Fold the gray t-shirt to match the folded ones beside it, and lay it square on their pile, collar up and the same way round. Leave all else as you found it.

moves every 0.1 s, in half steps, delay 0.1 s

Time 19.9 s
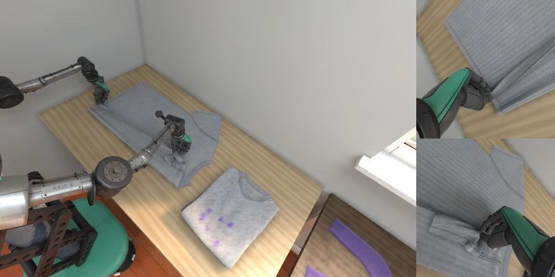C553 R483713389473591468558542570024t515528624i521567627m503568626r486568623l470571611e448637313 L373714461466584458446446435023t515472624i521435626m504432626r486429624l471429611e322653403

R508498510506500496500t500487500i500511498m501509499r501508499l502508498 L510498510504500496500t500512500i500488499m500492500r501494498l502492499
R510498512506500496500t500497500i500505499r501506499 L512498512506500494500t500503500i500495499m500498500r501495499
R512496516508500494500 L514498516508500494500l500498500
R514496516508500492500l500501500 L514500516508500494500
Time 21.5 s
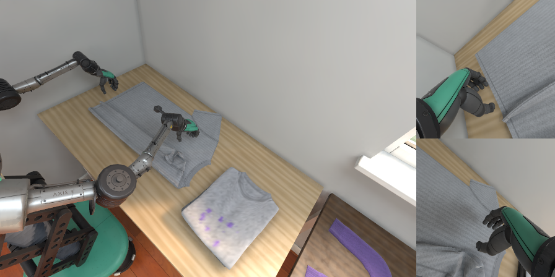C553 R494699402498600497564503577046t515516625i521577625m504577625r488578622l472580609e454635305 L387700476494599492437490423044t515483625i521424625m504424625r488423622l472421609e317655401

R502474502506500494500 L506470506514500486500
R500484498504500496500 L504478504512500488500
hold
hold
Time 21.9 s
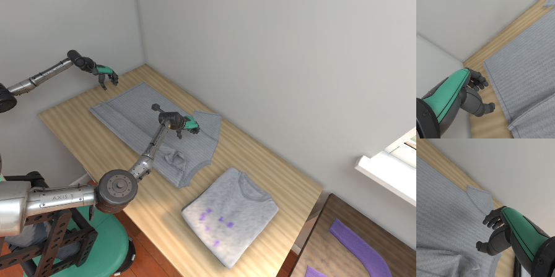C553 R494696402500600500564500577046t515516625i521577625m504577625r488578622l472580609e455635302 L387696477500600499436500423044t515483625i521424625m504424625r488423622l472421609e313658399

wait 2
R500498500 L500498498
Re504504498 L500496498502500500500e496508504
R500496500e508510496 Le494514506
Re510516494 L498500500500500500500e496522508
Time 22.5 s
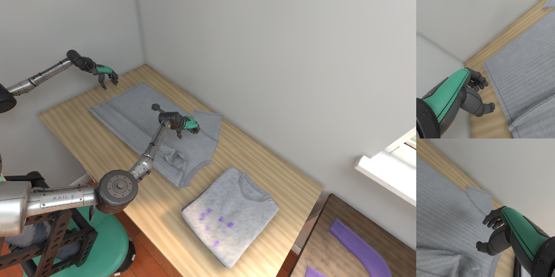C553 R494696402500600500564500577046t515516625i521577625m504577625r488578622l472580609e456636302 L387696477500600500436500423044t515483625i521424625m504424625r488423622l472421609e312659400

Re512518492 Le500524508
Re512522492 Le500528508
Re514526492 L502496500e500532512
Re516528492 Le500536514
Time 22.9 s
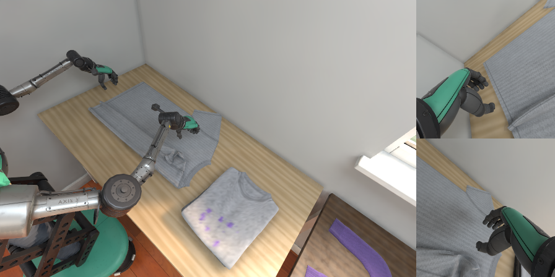C553 R494696402500600500564500577046t515516625i521577625m504577625r488578622l472580609e458640300 L387696477500600500436500423044t515483625i521424625m504424625r488423622l472421609e312665401

Re516532492 Le502538514
R500496500e516532494 Le502538514
Re516532494 Le504538516
Re516534496 Le504540516
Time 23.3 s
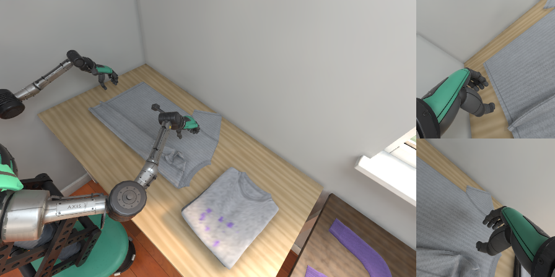C553 R494696402500600500564500577046t515516625i521577625m504577625r488578622l472580609e462647299 L387696477500600500436500423044t515483625i521424625m504424625r488423622l472421609e312673404

Re516534496 Le506540518
Re516534498 Le506538518
R500498500e516532498 Le506536518
Re514530498 Le506534518
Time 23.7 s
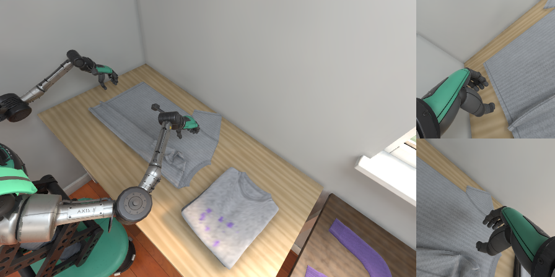C553 R494696402500600500564500577046t515516625i521577625m504577625r488578622l472580609e465654299 L387696477500600500436500423044t515483625i521424625m504424625r488423622l472421609e313681408

Re512528500 L500498500e508530516
R500500498e510524500 L500500500e506526514
Re508518500 L500500500e506520512
L500502500e504516508
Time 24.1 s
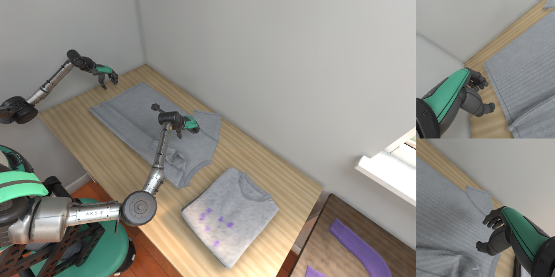C553 R494696402500600500564500577046t515516625i521577625m504577625r488578622l472580609e467659299 L387696477500600500436500423044t515483625i521424625m504424625r488423622l472421609e314687411

R498500502 Le504510506
R500502500
hold
hold
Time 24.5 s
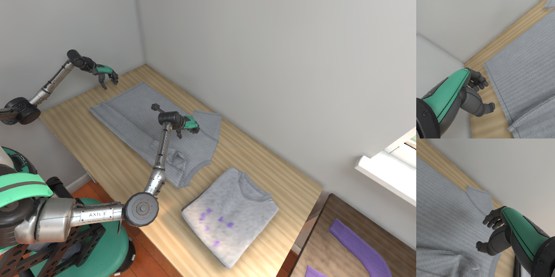C553 R494695402500600500564500577046t515516625i521577625m504577625r488578622l472580609e468660299 L387696478500600500436500423044t515483625i521424625m504424625r488423622l472421609e315688412

hold
hold
hold
B503500500
B509499500
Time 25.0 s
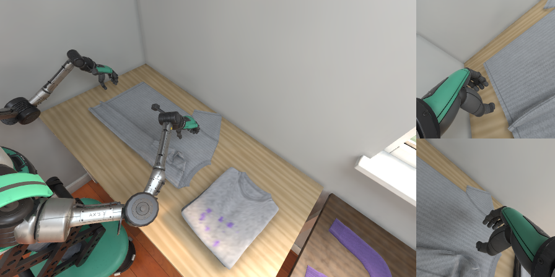C553 R494696402500600500564500577046t515516625i521577625m504577625r488578622l472580609e468660299 L387696477500600500436500423044t515483625i521424625m504424625r488423622l472421609e315688412

B517499500
B524498500
B529498500
B533498500
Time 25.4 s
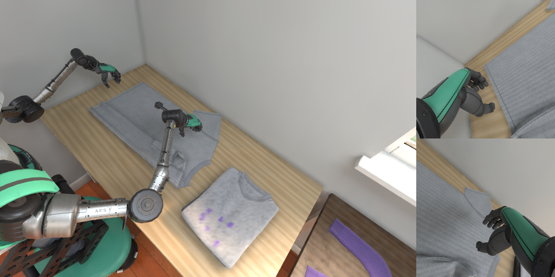C553 R500696409500600500564500577046t515516625i521577625m504577625r488578622l472580609e474660306 L394696484500600500436500423044t515483625i521424625m504424625r488423622l472421609e321688418

B534498500
B533497500
B530497500
B526498500
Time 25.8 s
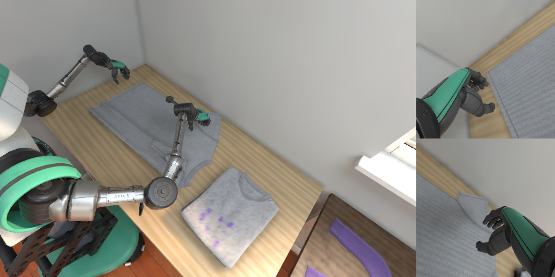C553 R510696419500600500564500577046t515516625i521577625m504577625r488578622l472580609e484660315 L403696494500600500436500423044t515483625i521424625m504424625r488423622l472421609e331688428

B519499500
B511500500
hold
hold
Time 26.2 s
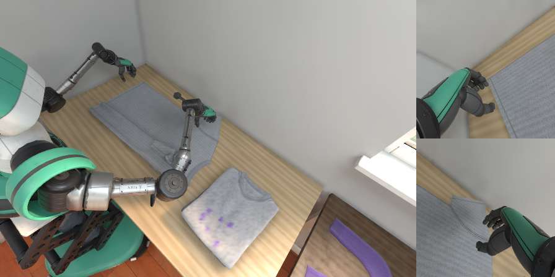C553 R514696423500600500564500577046t515516625i521577625m504577625r488578622l472580609e487660319 L407696498500600499436500423044t515483625i521424625m504424625r488423622l472421609e334688432

hold
hold
hold
hold
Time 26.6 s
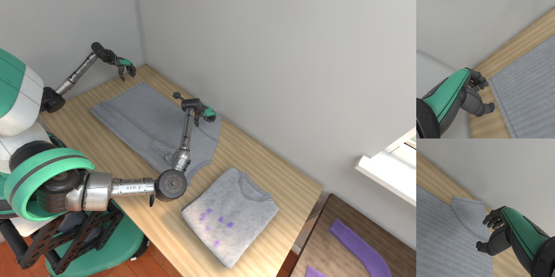C553 R514696423500600500564500577046t515516625i521577625m504577625r488578622l472580609e487660319 L407696498500600500436500423044t515483625i521424625m504424625r488423622l472421609e334688432

hold
hold
R504500504 L504500504t500496499i500501500m500501500r500502500l500502500
R510504512 L508504510t500492499i500503500m500502500
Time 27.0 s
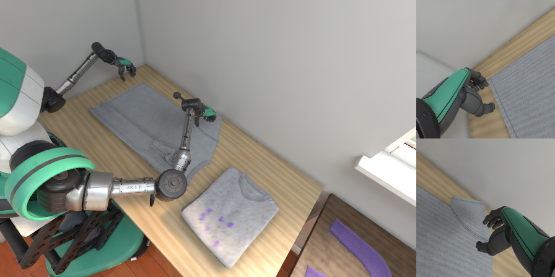C553 R513696422500600500564500577046t515516625i521577625m504577625r488578622l472580609e487660320 L407696498500600500436500423044t515483625i521424625m504424625r488423622l472421609e335688432

R515510522 L516510518t500497500i500501500m500501500
R519514530 L519514526t500495500i500503500m500502500
R527520539 L525520535t500503500i501500500m500501500
R533528545 L529528541502500500500
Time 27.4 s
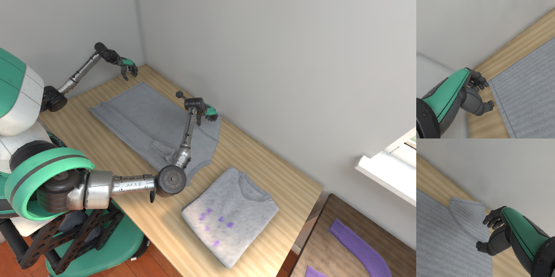C553 R517698427500600500564500577046t515516625i521577625m504577625r488578622l472580609e485660327 L410698502500600499436500423036t515477624i521426625m504425625r488425622l472423609e339686433

R533538549 L531538543i500499500
R533544549 L529542541
R529546543 L525546535
R523546535 L519544528
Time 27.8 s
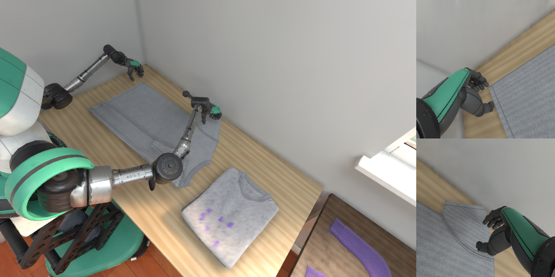C553 R524707438500600499564501577046t515516625i521577625m504577625r488578622l472580609e480660339 L417707511500600499436499423039t515480624i521426625m504426625r488425622l472423609e346683435

R517542524 L514540520
R512536518 L510532514
R508526512 L506524508
R504518508 L502516504
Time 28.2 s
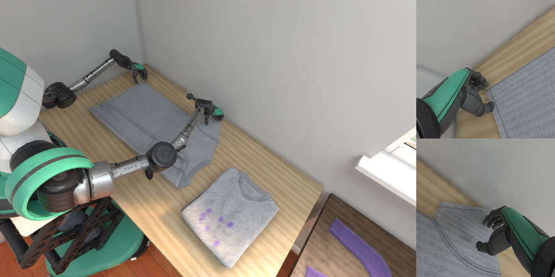C553 R527715442500600500564501577046t515516625i521577625m504577625r488578622l472580609e474660347 L419714515500600500436500423040t515481624i521426625m504426625r488425622l472423609e349682434

L500510502
L500504500
hold
hold
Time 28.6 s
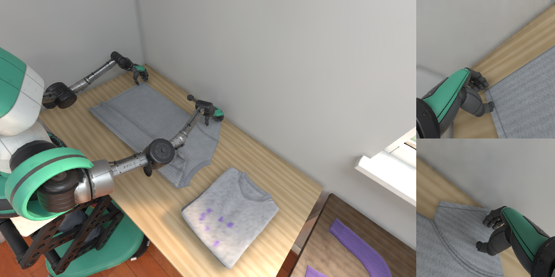C553 R527716443500600500564500577046t515516625i521577625m504577625r488578622l472580609e474660348 L420716515500600500436500423040t515481624i521426625m504426625r488425622l472423609e349682434

R502502500 L500502498
R500506500 L500504500
R500508500 L500506500
R500508500 L500506500
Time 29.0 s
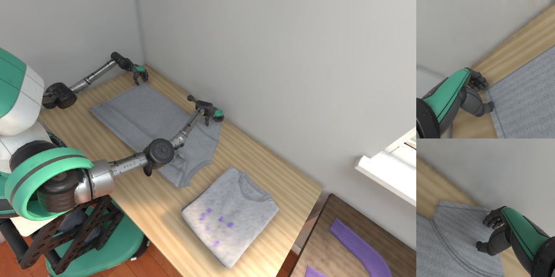C553 R528717443500600500564500577046t515516625i521577625m504577625r488578622l472580609e473661349 L420717515500600500436500423040t515481624i521426625m504426625r488425622l472423609e349682434

R500508500 L500506498
R498506500 L498506500
hold
hold
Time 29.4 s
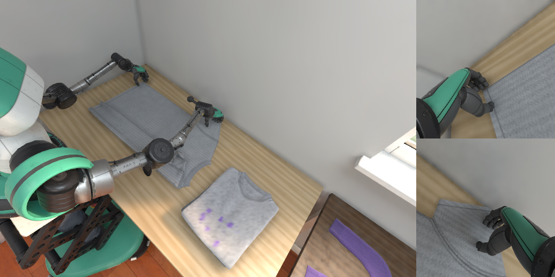C553 R527718443500600500564500577046t515516625i521577625m504577625r488578622l472580609e473661349 L420717515500600500436500423039t515480624i521426625m504426625r488425622l472423609e349682434

L500504500t500501501
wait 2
R500504500 L498506498
R500506500 L496508496
R500508500 L496510496
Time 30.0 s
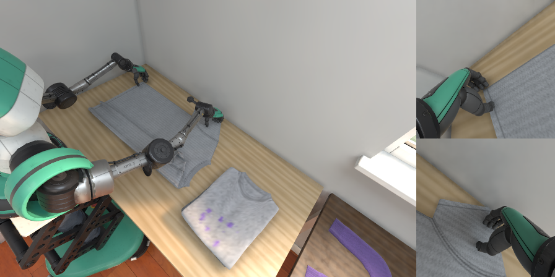C553 R527719443500600500564500577046t515516625i521577625m504577625r488578622l472580609e473661349 L419717515500600500436500423038t515479625i521426625m504426625r488425622l472423609e349682434

R500510500 L496512496
Lt500504500
hold
Lt500506500
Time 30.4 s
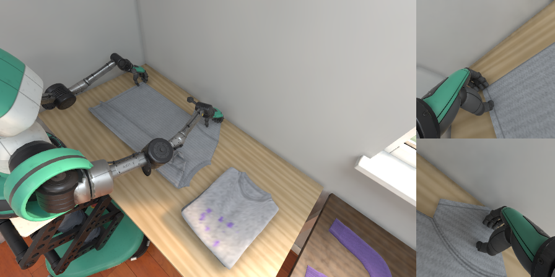C553 R527719443500600500564500577046t515516624i521577625m504577625r488578622l472580609e472661350 L419718514500600500436500423037t515478624i521426625m504426625r488425622l472423609e348683434

Lt501507501
Rt500503500i500497500m500498500r500497500l500497500 Lt500502501i500502500m500503500r500503500l500502500
R500510498t500505500i500495500m500495500r500495500l500495500 L498510496t500498501i500504500m500505500r500505500l500504500
R498510496l500495500 L496510494i500504500m500505500l500504500
R496512494t500505500i500495500m500495500r500495500l500495500 L494512494t500497500i500504500m500505500r500505500l500505500
R496512494t500505500i500495500m500495500r500495500l500495500 L494512496t501497500i500504500m500505500r500505500l500505500
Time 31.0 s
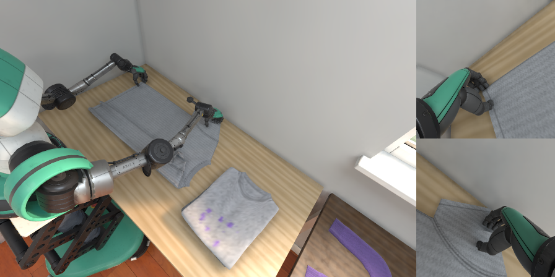C553 R527719442500600500564500577038t515520624i521573625m504572625r488573622l472574609e473662348 L418717513500600500436500423028t514474624i521430625m504431625r488430622l472427609e347684433

R496512494t500504500i500495500r500495500l500495500 L494512496i500504500m500505500r500505500l500505500
R496512494t501504500i500495500m500496500r500495500l500495500 L496510496t500499501i500504500m500505500r500505500l500505500
R496510494t501504500i500495500m500496500r500495500l500495500 L496510496t500499501i500504500m500505500r500505500l500506500
R496510494t501504500i500495500m500496500r500495500l501495500 L496510494t500499501i500504500m500505500r500505500l500506500
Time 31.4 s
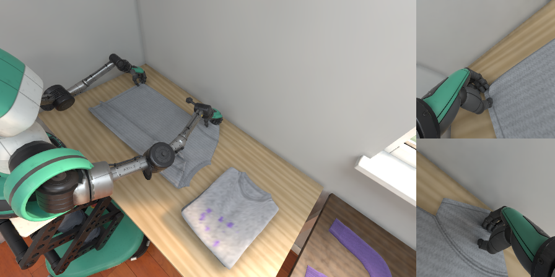C553 R526719441500600500564500577028t514524624i521568625m504568625r488568622l472569609e475663345 L418718512500600500436500423019t515470624i521434625m504437625r488436622l472433609e346685433

R496510494t501504500i500495500m500496500r500495500l501495500 L494510494t501498501i500505500m500505500r500505500l501506500
R496510494t500504500i500495500m500496500r500495500l500495500 L494510494t501498501i500505500m500505500r500505500l501506500
R494510494t500503500i500495500m500496500r500495500l500495500 L494510496t501499501i500505500m500505500r500505500l500506500
R494510494t500503501i500494500m500496501r500495500l500495500 L496510496t500498501i500505500m500505500r500505500l500506500
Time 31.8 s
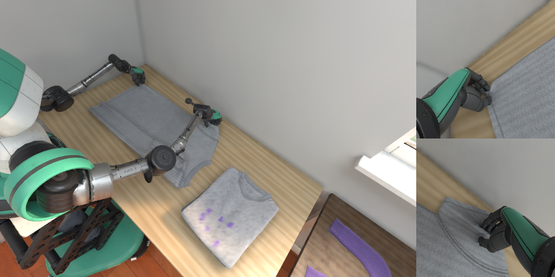C553 R525719440501600500564499577018t515529624i521562626m504563625r488561622l472562609e476664343 L417717511500600500436501423008t515464624i521439625m504443626r488442622l473441609e345686432

R496510492t501503501i500494500m500496501r500495500l500495500 Lt500498501i500506500m500506500r500505500l500506500
R496510492t501503500i500494499m500495500r500495500l500495500 L498512498t500498501i500506500m500506500r500505500l500506500
Rt500504500i500494500m500494500r500495500l500495500 Lt500496500i500507499m500506499r500505500l500506500
R498512498t500504500i500494500m500495500r500495500l500495500 Lt500495500i500508499m500506499r500505500
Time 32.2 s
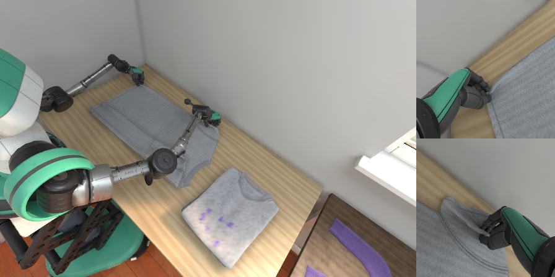C553 R524719439501600501564499577005t515536624i521555625m504556625r488555622l472556609e477665341 L417717511501600501436501423001t514462625i521443626m504448626r488448622l472449610e344686432

Ri500495500m500495500r500495500l500495500 Li500509499r500505500
Rt500505500i500493499m500495500r500495500l500495500 Lt501491497i499508497m500505498
Rt500505500i500494498m500495500r500495500 Lt503478492i498514495m501508496
Rt500506500m500495500 Lt504467485i498519492m501512494
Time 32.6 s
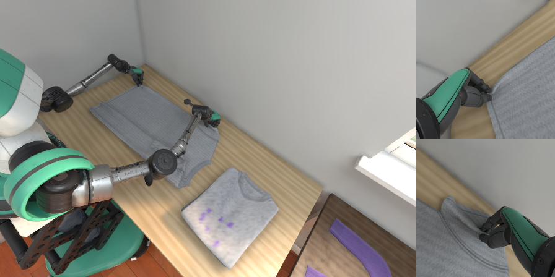C553 R524719439501600501564499577000t515537625i522551626m504551626r488549622l472550609e477665341 L417717511501600501436501423000t514462625i521447626m503450627r488453622l472451610e344686432

Rt501509498i499494498m500497499 Lt505464483i498520491
Rt503522492i498488495m501493497 Li499520491m502511494
Rt504533485i497482492m501490495 Lt506464483
Rt505535483i497480491m501489495
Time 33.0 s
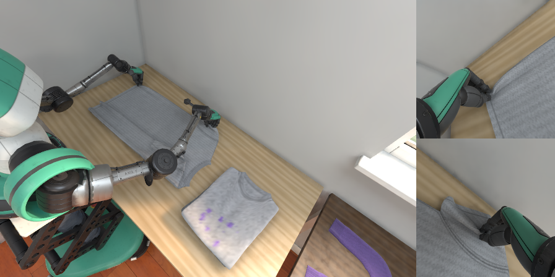C553 R524719439501600500564499577000t514538625i522550626m504550626r488547622l472549609e477665341 L416717511501600501436501423000t514459625i523445627m502452626r488454622l472451610e344686432

Rm501489494 L500512500
hold
Rt505535483
hold
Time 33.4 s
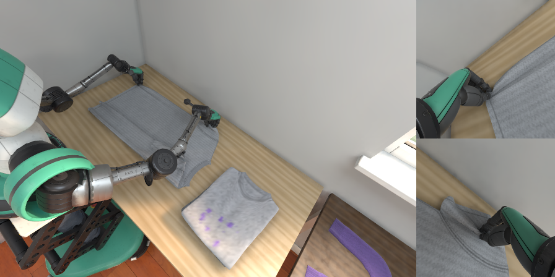C553 R524719439501600500564499577000t515538625i522549625m506550626r488547622l472549609e477665341 L416717511501600501436501423000t514457624i523444627m503453626r488454622l472451610e344686432

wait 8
R500500500 L500502500
R500490498500500500500e510492490 L500492500500500500500
R500480498504500498500 L500488500502500498500
R498474496 L498484498504500496500t505471485
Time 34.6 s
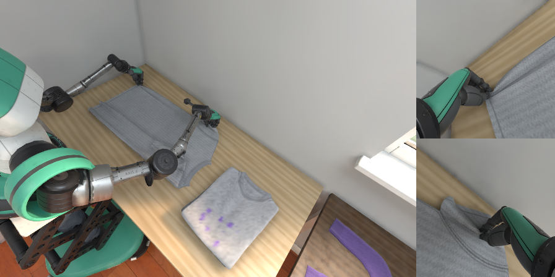C553 R524718439501600500564499577000t515538625i522549625m506550626r488547622l472549609e478664339 L416716511501600501436501423000t514455624i523443627m504457624r488454622l472451610e344687432

R496470494504500496500 L496480496504500496500
R494466492506500496500 L494476494504500496500
R490462488506500494500 L492476492506500496500
R486460484506500494500 L492474488506500494500
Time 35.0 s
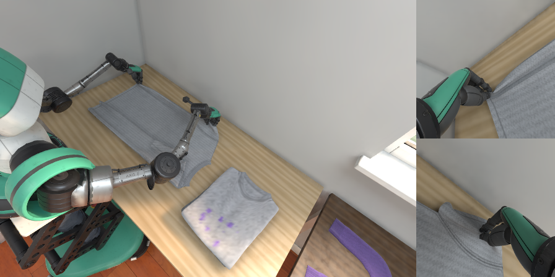C553 R523710437504600505564494577000t515538625i522549625m506550626r488547622l472549609e481664334 L415712510504600505436506423000t514455624i523443627m504456624r488454622l472451610e341688431

R482460480508500494500 L488472484506500494500
R479460473508500494500 L484474482506500494500
R475462469508500494500 L482476480508500494500
R471464465508500494500 L481478476506502494500
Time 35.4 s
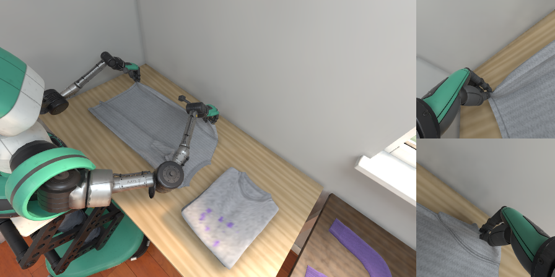C553 R520703433508599510563487576000t515538625i522549625m506550626r488547622l472549609e485664324 L413707507507599509437512423000t514454624i523443627m504456624r488454622l472451610e335691429

R467472461508500492500 L479480471506502492500
R465476459508500492500 L477484471506500492500
R463482457508500494500 L475490469508500494500
R463486455508500494500e507494442 L475492467508500494500
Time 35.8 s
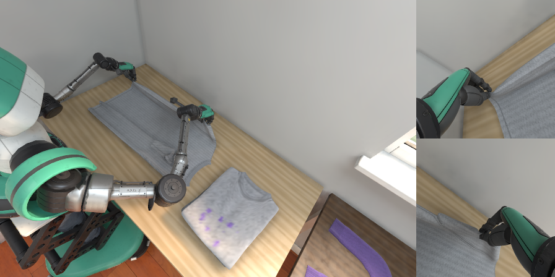C553 R512696425514597517563478575000t515539625i522549625m506550626r488547622l472549609e487665312 L408703501513598515437520425000t514454624i523443627m504456624r488454622l472451610e328695425

R465494455506498494500 L475496469506500494500
R467500459506498494500 L477498471506500494500
R471506465506500496500 L481504476504500496500
R477506473504500496500 L484504480504500496500
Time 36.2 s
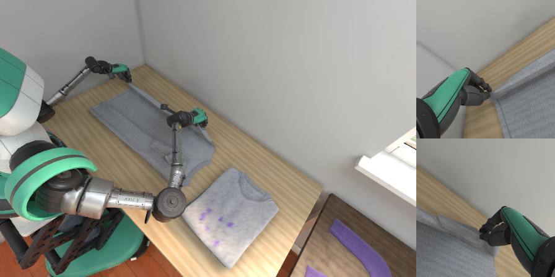C553 R506696417518596522561471574000t515539625i522549625m506550626r488547622l472549609e487664302 L404702496516597520439526426000t514454624i523443627m504456624r488454622l472451610e320698420

R486504484502500498500 L492502490
L496502496
hold
hold
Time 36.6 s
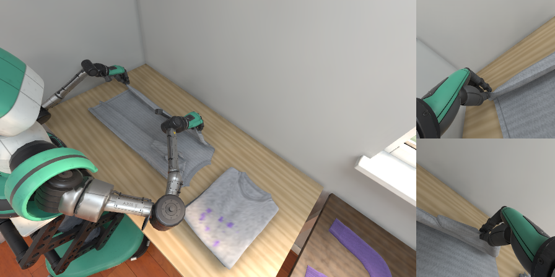C553 R504696414519595523561470573000t514539625i522549625m506550626r488547622l472549609e487664299 L402703494518596521439528426000t514454624i523443627m504456624r488454622l472451610e319699418

hold
hold
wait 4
R494502492502500498500 L496502494502500498500
R486506484504500496500 L490504488
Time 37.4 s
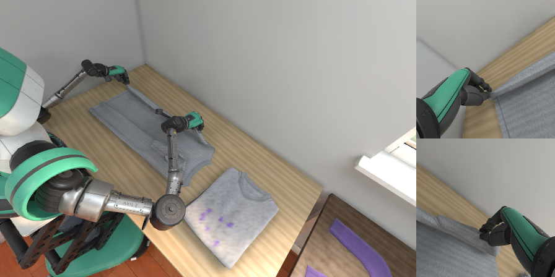C553 R503696414520595524561469573000t515539625i522549625m506550626r488547622l472549609e487664299 L402703494518596522439528426000t514454624i523443627m504456624r488454622l472451610e318699417

R479512475504500496500 L486508482504500496500
R477514471506500496500 L482508482506500496500
R475522469506500494500 L483514478506500494500
R475528467506500494500 L483516478506502494500
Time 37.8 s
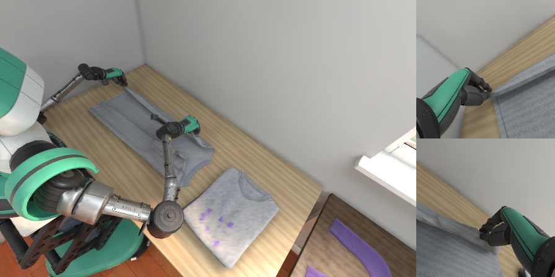C553 R499699409523593528560464572000t514539625i522549625m506550626r488547622l472549609e486665292 L399705490521595525440533427000t514454624i523443627m504456624r488454622l472451610e313701412

R475532469508500494500 L483520478506502494500
R477534473508500494500 L484522480506500494500
R481534478506500494500 L486522484506500494500
R484532482506500494500 L490520488506500496500
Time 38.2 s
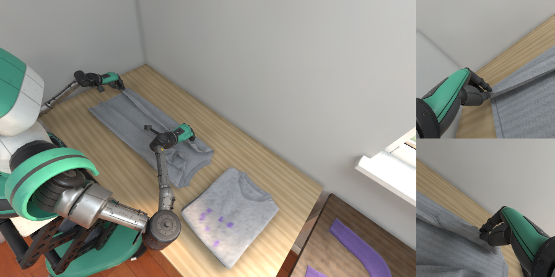C553 R494706403527591532558458570000t514539625i522549625m506550626r488547622l472549609e484666286 L396709486525592529441538429000t514454624i523443627m504456624r488454622l472451610e308703404

R490526488 L492518492504500496500
R492522492504500498500 L494516494
R496518494502500498500 L496512496502500498500
R496514494502500498500 L498508496
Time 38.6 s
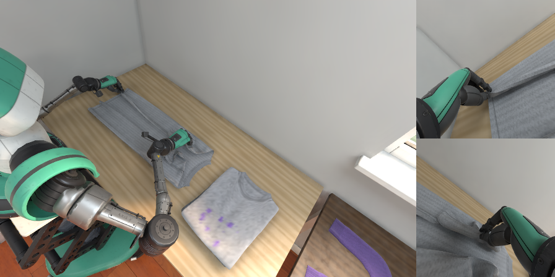C553 R493711401529589535557455569000t514539625i522549625m506550626r488547622l472549609e482668283 L395712485527591532442542430000t514454624i523443627m504456624r488454622l472451610e306704401

R498506498
hold
hold
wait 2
R498500498 L498500498
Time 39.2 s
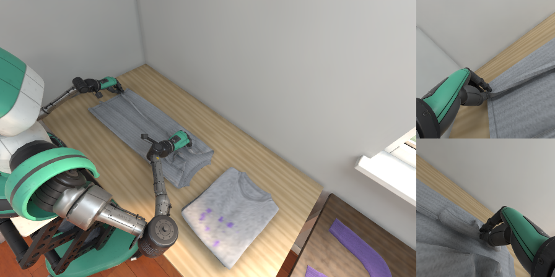C553 R493712401529589535557454568000t514539625i522549625m506550626r488547622l472549609e482668283 L395713484527591532442542430000t514454624i523443627m504456624r488454622l472451610e306704400

R498500496 L494500494
R496502494 L490502490
R492502492 L488502486498500502500
R490504490 L486502482
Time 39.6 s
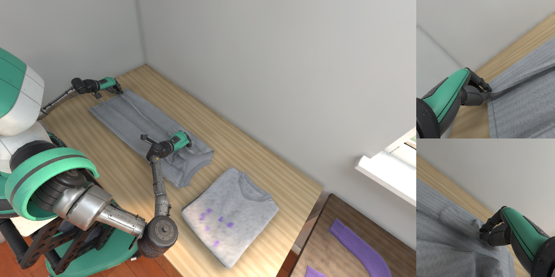C553 R492712400529589535557454568000t514539625i522549625m506550626r488547622l472549609e482668282 L393713483526591531442541430000t514454624i523443627m504456624r488454622l472451610e304704398

R492504488498500500500e502490494 L486502482498500502500
R494504490 L488502486498500502500
L492502492
R496502498
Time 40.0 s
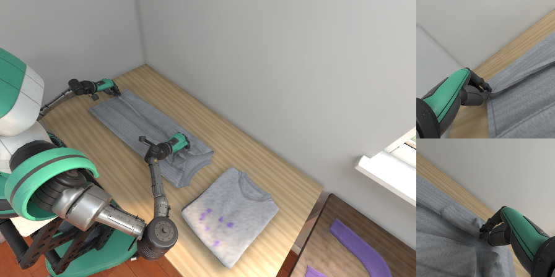C553 R490713398529589535557455569000t514539625i522549625m506550626r488547622l472549609e482667281 L391714480525592530441539429000t514454624i523443627m504456624r488454622l472451610e302704396

R498500500
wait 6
Rt504533484i497482492m499490495r500501500 L498500500t505473485i496523490m501504497r500499500
Rt503520491i498493496m498499497r499508501l498507501 L498500498t503487493i497510496m500495500r499492501l498492501
R500498500t501495499i499513501m499518502r499518501l498518501 L496500496t501512500i498494498m499480502r499482501l498481501
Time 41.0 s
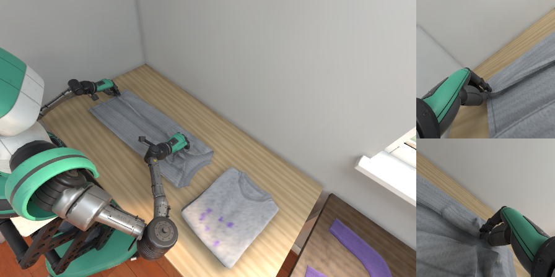C553 R490713398529589535557455569000t514539625i522549625m506550626r488547622l472549609e482667282 L390714480525592530441539429000t514454623i523443627m504456624r488453622l472451610e302704396

Rt501478500i500521500m498527501r499526500l500525500 L496500496t501525502i499483499m500471502r499473501l500474500
R500494498498500502500t501475500i500523500m499524500r500520500 L494498494498500500500t502527502i498483498m499473502r500480500
R498492498496500504500t500480500i500516499m499513498r501509499 L494498492498500502500t500524501i499484498m501484500r501491499
R498488498496500504500t500493499i500509499m500503498r501506499l501507499 L492496490496500502500t500511500i499494499m501493500r501494499l501494499
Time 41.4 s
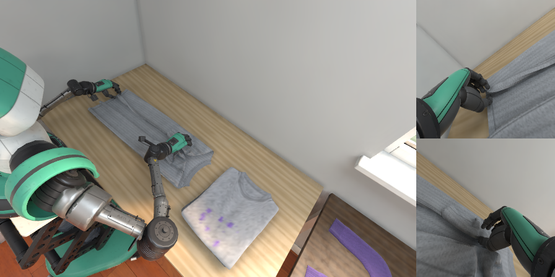C553 R490712398528590533557456569042t515518625i521573626m504576626r487573622l471574610e482666281 L389714478525592530441539429038t516479625i521425625m503426625r487427622l472425610e301703395

R498486498494500506500t500499500i500503500 L490494488496500504500t499504500i500498500
R500482498492500506500t500501500 L488490488494500504500m500499500
R500478498490500508500 L490486488494500506500
R498472500490500510500 L492478488492500508500
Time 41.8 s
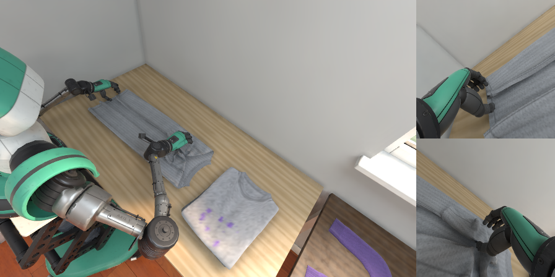C553 R490709397524593529559463571044t515517624i521576626m504576625r488576621l472579609e483664282 L387712476522594526440534428044t515483625i521423625m504424625r488423622l472421609e299702395

R496466504488500512500 L494472490490500508500
R494460508486500512500 L496466492488500510500
R492456510484500514500 L498460494486500512500
R488454514482500516500 L500454494484500514500
